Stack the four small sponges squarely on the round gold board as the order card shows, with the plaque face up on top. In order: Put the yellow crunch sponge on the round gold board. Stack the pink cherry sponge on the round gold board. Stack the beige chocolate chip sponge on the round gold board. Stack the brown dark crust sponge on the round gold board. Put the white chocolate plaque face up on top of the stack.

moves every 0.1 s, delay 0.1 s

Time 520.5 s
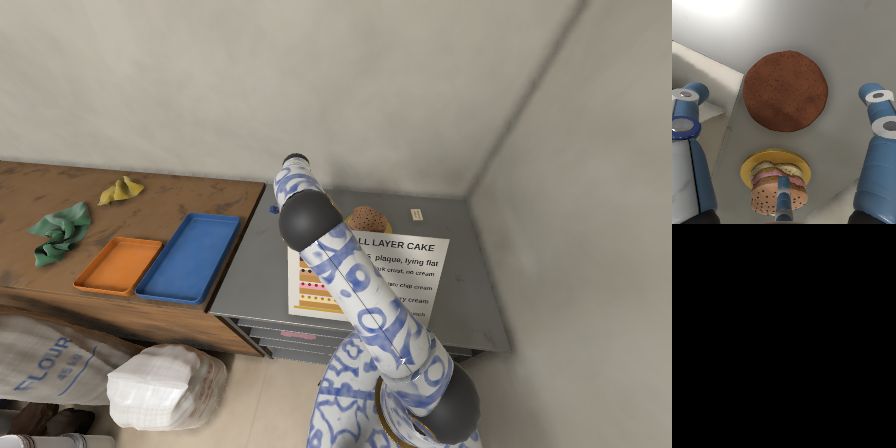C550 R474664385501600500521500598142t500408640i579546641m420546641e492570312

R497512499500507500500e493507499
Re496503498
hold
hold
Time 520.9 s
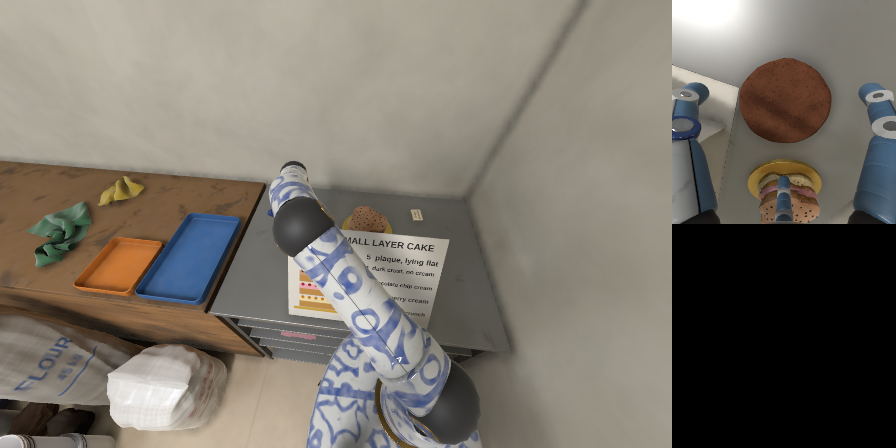C550 R473668385501600500529500596142t500408640i579546641m420546641e489573312

hold
R500508502
R501517503
R501526504
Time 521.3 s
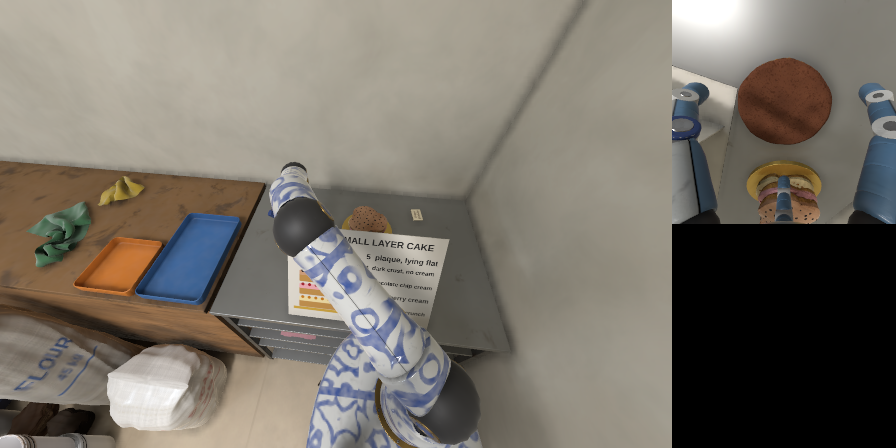C550 R473671385501600500529500596142t500408640i579546641m420546641e489574313

R501530504
R501528502
R500522501
R500515500
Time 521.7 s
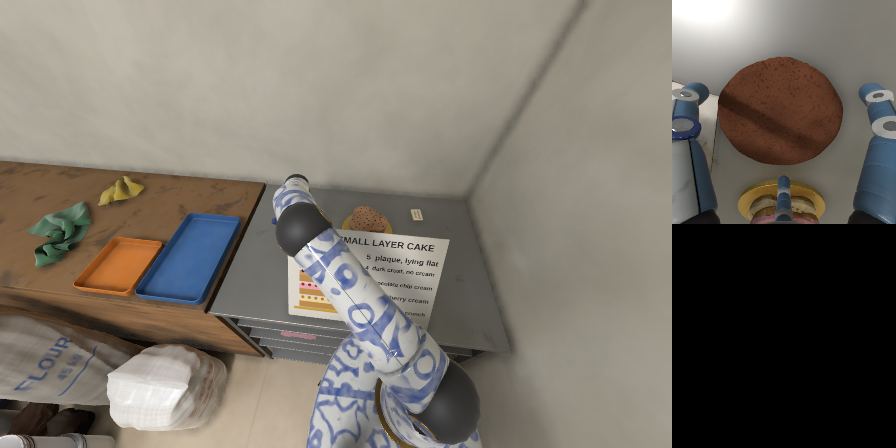C550 R473682386501600499529501596142t500408640i579546641m420546641e488581316

R500509500
hold
R500501499
hold
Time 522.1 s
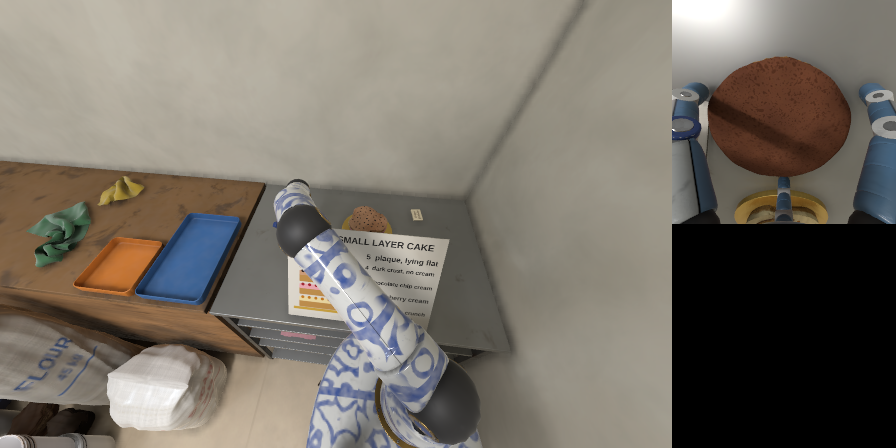C550 R473686386501600500529500596142t500408640i579546641m420546641e487583317

R500500500t500506504i496497503m505497503
Rt500511506i491494506m510494506
Rt500512506i490494506m510494506
Rt500509503i491495504m508495504
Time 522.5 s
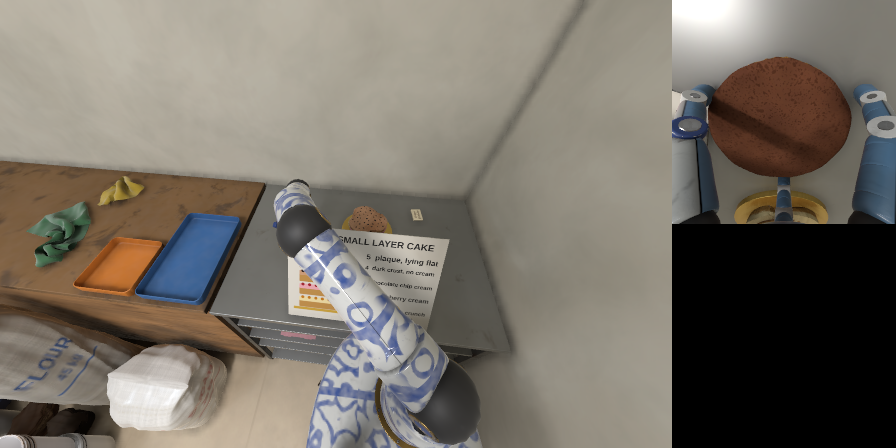C550 R473686386500600500529500596142t500413644i576544643m424544643e487583317

Rt500506501i491495501m507496501
Rt500505500i495497500
Rt500505500i496498500m505497500
Ri496498500m505497500
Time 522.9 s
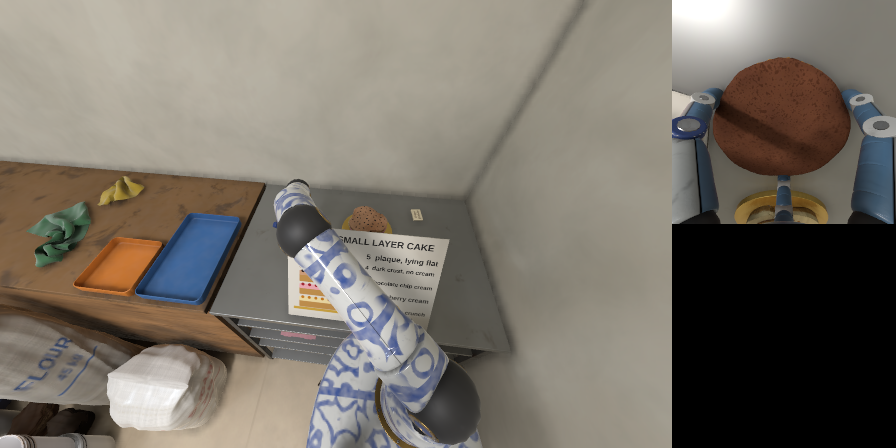C550 R473686386500600499529500596138t500422646i565538646m433538646e487583317

Rt500504501m505497501
Rt500504501
Rt500505501
hold
Rt500505502i492495502m508495502
Rt500514503i479488503m521488503
Rt500524503i468481501m532481501
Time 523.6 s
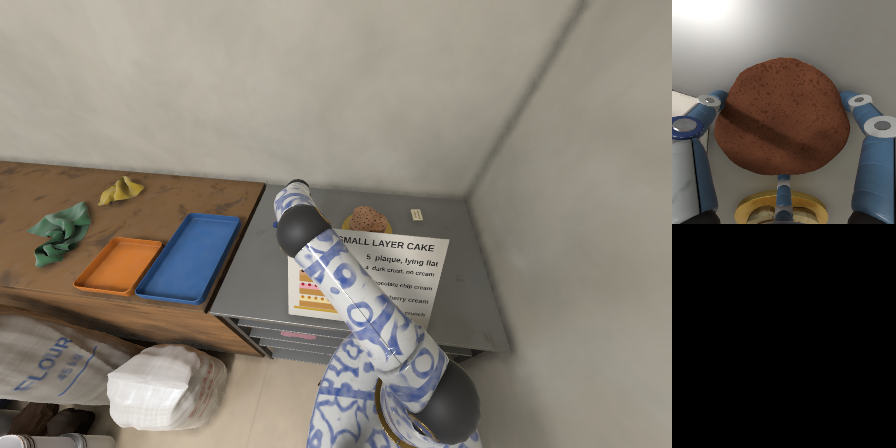C550 R473686386500600499529500596129t500427647i562536646m437536647e487583317

Rt500525501i468481499m532482499
R500502499500500500500t500516499i479488498m521488498
Rt500511498i489494497m511494497
Rt500510497i494497497m507496497
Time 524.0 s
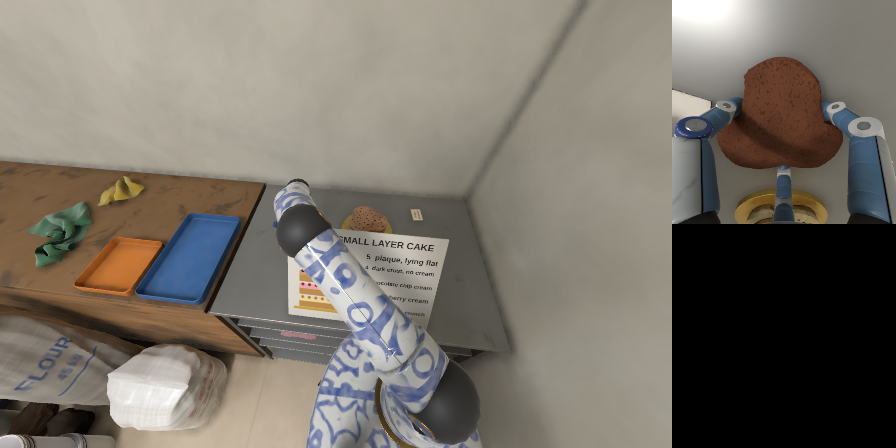C550 R473685386500600500529500596080t500445649i538521648m461523648e487583317

Rt500509498m504497498
Ri498499499m503498499
R500499500t500506500i498499500
R500495500t500504500
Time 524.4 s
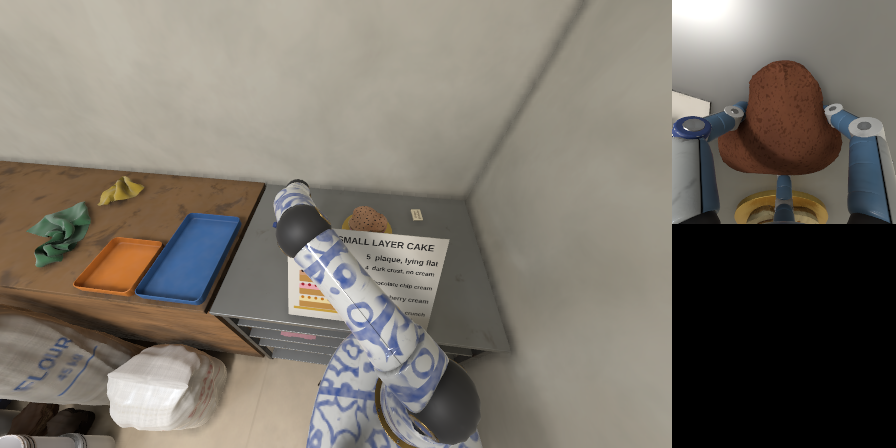C550 R473686386500600500529500596072t500451647i535520646m463521646e487583317

R500490500i499499500m502499500
R501485500
R500480500i499499500m501499500
R500476500
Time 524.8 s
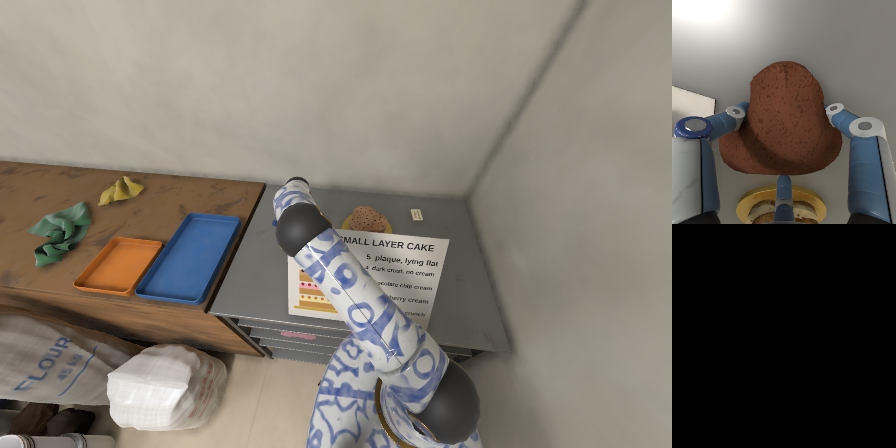C550 R473683386500600500529500596072t500452647i536521646m463522646e488581316

R500474500t500502500
R500476500
R500482500i499499500
R500491500
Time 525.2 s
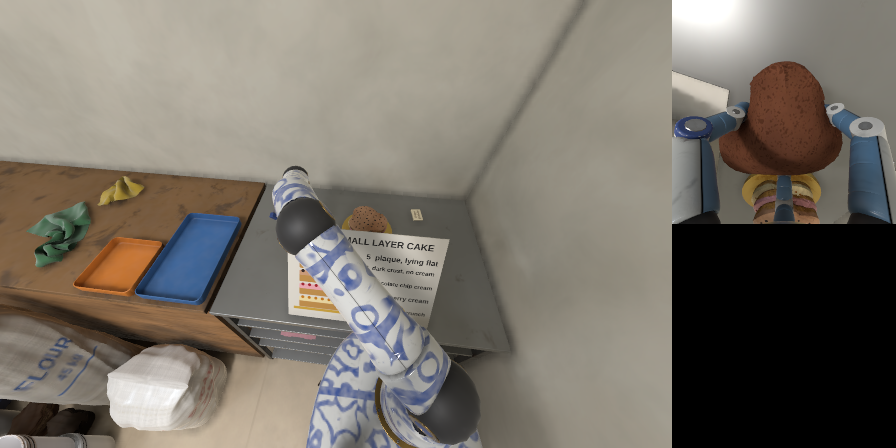C550 R473672386500600500529500596074t500452647i537522646m462522646e489576314

Rm501499500
hold
hold
R506493501e500498498
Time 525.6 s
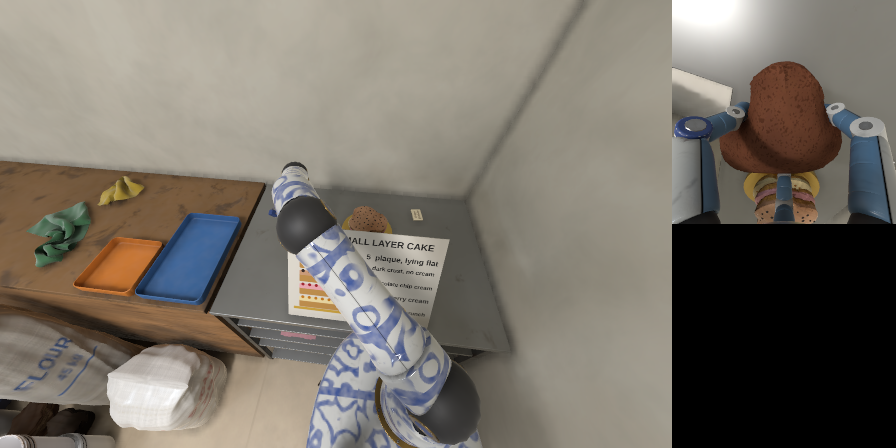C550 R473670386500600500529500596075t500452647i538522646m461523646e490575314

R512487502
R518481503
R523477505
R532474507
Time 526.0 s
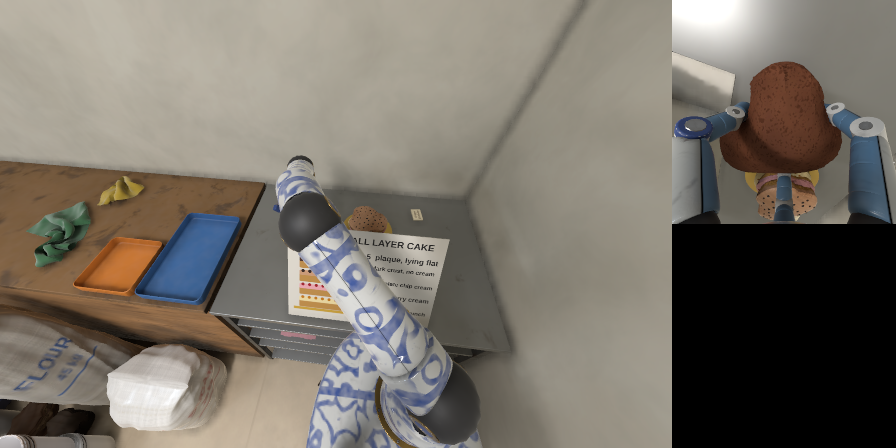C550 R479664387500600500529500596075t500452647i538522646m461523646e491572313

R540475509
R547479511t500502500
R550484512
R553490513
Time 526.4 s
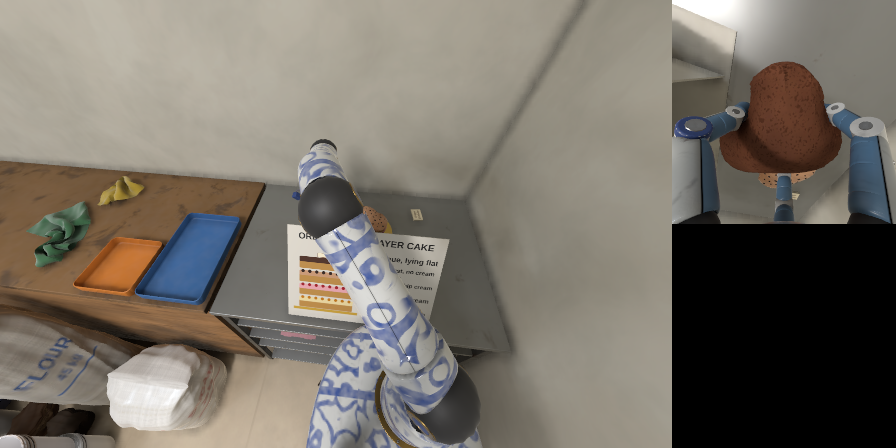C550 R496655392500600500529500596075t500452647i538522646m461523646e499566314

R554495513e520499513
R553500513
R550506512
R543513510
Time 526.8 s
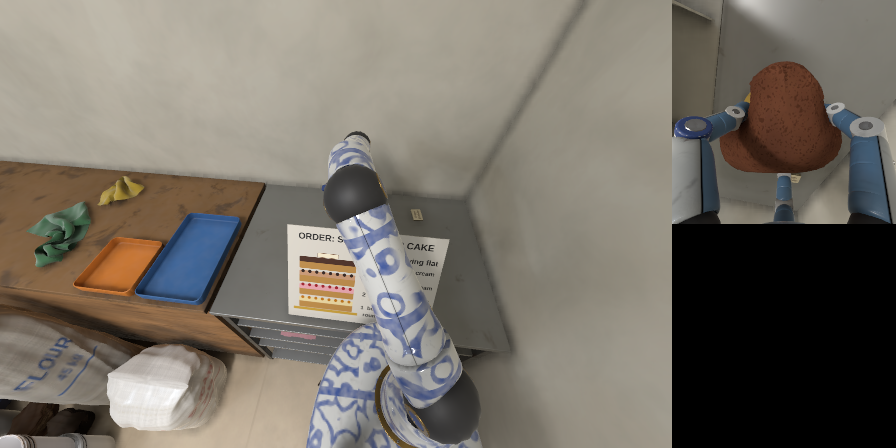C550 R518654397500600500529500596075t500452647i538522646m461523646e508564320

R532519508
R519522505
R510522502
R505516500
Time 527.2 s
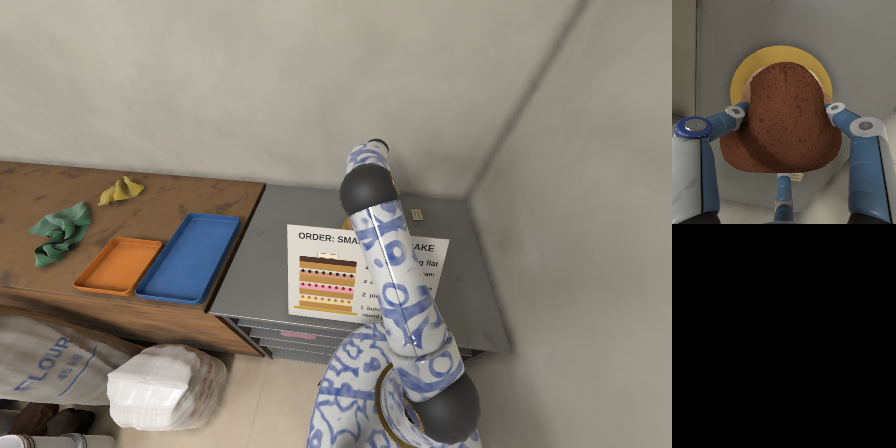C550 R530661400500600500529500596075t500452647i538522646m461523646e515568326

R502511499t500502500i499499500
R500505499t500494501i506503502m495503502
Rt500481501i520512502m481511502
Rt500473500i528516500m473515500
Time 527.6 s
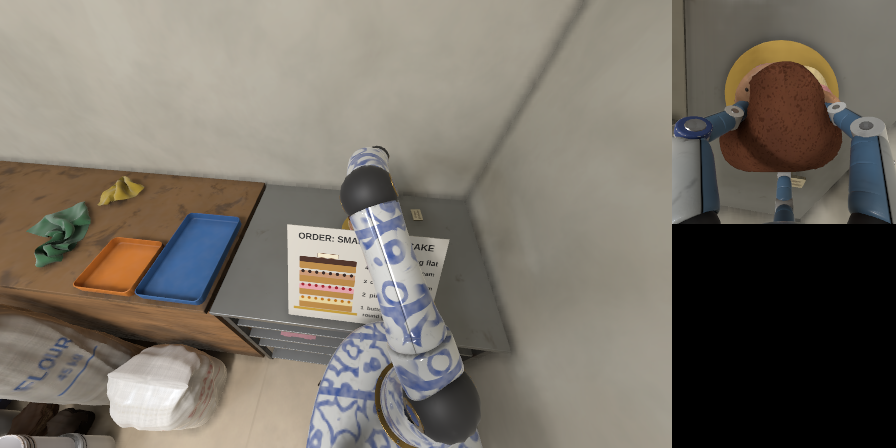C550 R531667400500600500529500596083t500448648i542524648m458525648e515570327

Rt500478499i525515498m475514498
Rt500485498i514508497m485508497
Rm495503499
hold
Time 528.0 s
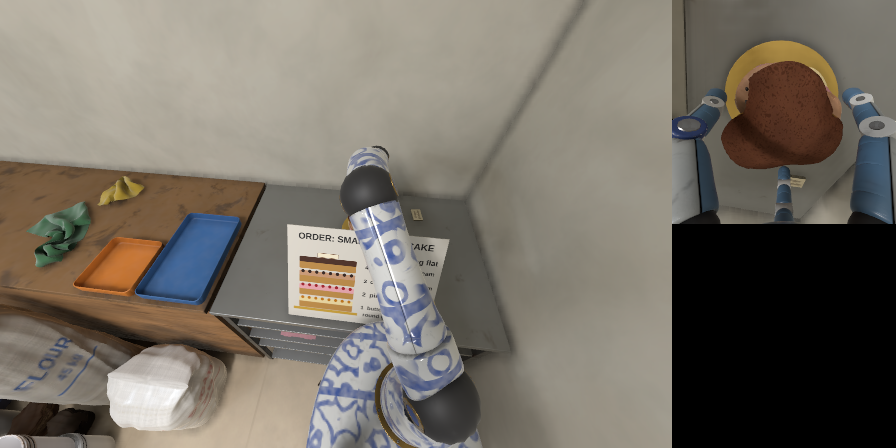C550 R531666400500600500529500596142t500421647i568540647m431540647e515570327

Rt500501500
Rt500501500
hold
hold
R500489500
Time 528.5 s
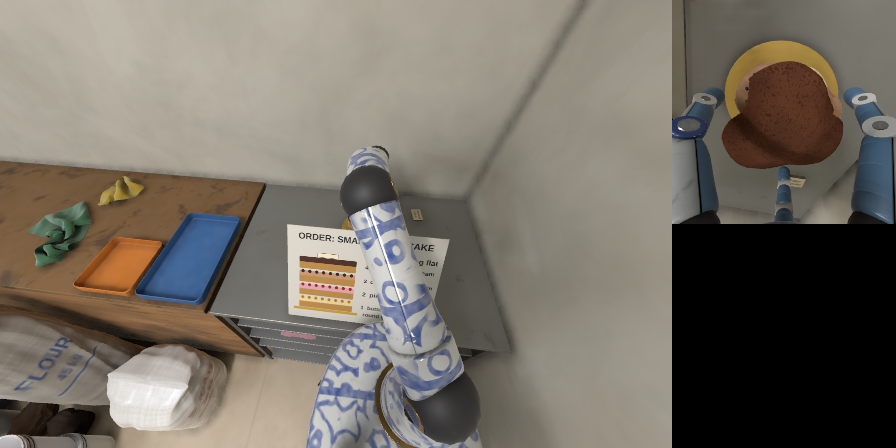C550 R531666400500600500529500596142t500421647i569540646m431540647e515570327

R501478501
R507469503
R517468506500499500500e509494498
R533476512501497500500e517500506
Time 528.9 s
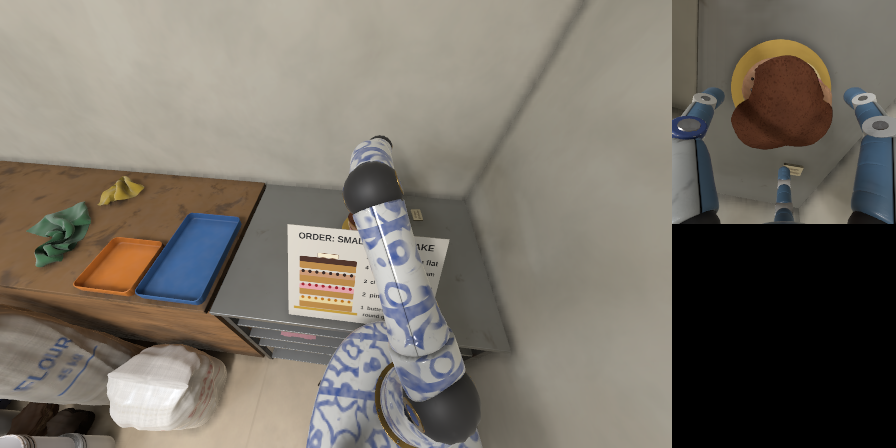C550 R533657401500600500529500596142t500421647i569540646m431540647e516567326

R545488516501494500500t500503500i496498500m501499499e525506513
R553498518502492500500t500509500i492495500m506496499e530511517
R554503518502492500500t500512500i489493500m509494499
R552507518502492499500t500510500i489494500m510494500
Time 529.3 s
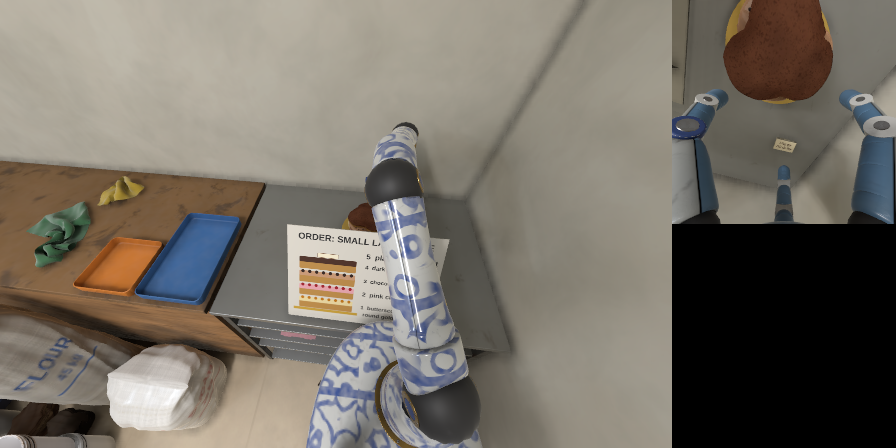C550 R549652406500600502521498598135t500424647i565537646m434538647e526569330

R551510518503492499500t500507500i489494500m511494500
R548519516503492500500t500505500i489494500m511494500
R544526514503493500500t500504500i489494500m511494500
R536529512503493499500t500506500i489494500m511494500
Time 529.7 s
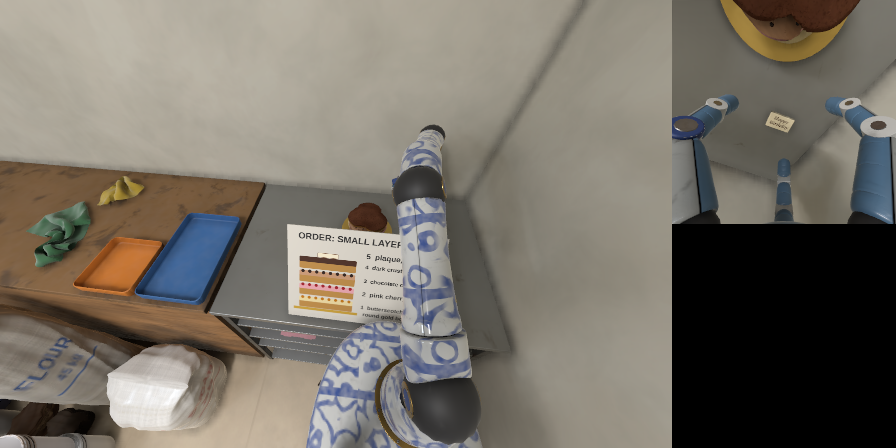C550 R573658414500600504508496600104t500437647i550529646m448530646e540578337

R528527509503493499500t500507500i491495500m511494500
R520522507502495500500t500509500i495497500m505497500
R515516505t500509500i497498500m504497500
R508509503t500509500m502498500
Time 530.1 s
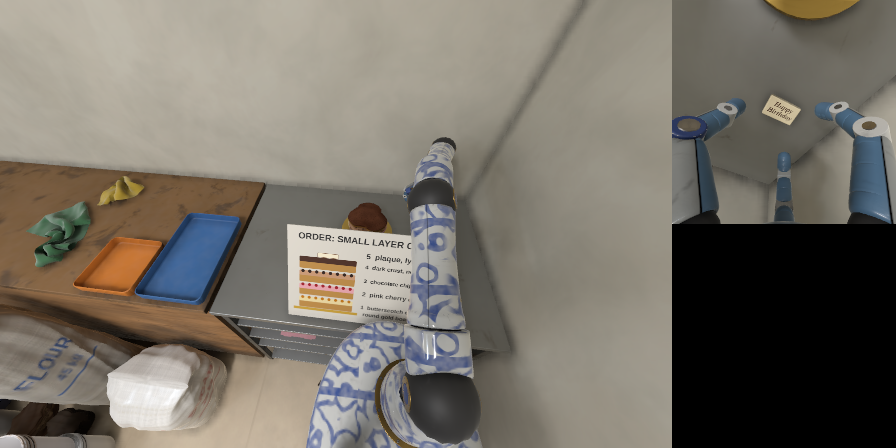C550 R584669418500600507500493600083t500445647i540523646m459524646e551589341

Rt500499500m501499500
Rt500504500i491495499m510495499
Rt500502500i499500500m501500500
Rt500505499
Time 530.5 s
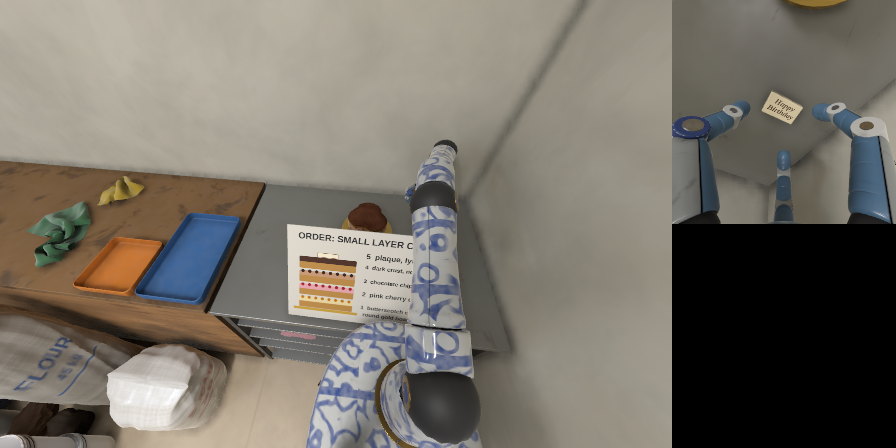C550 R586670418500600507500493600073t500451647i536521646m464521646e553591341

Rt500503500
hold
hold
R501507500
R502515500
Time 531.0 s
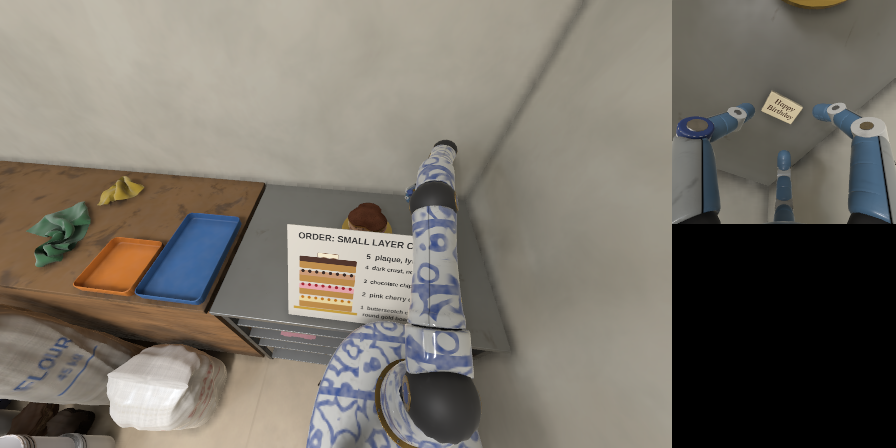C550 R585670418500600507500493600074t500454647i538523646m461523646e552591341

R502523500499500500500
R502526499498500500500
R502525500
R502520501499500500500
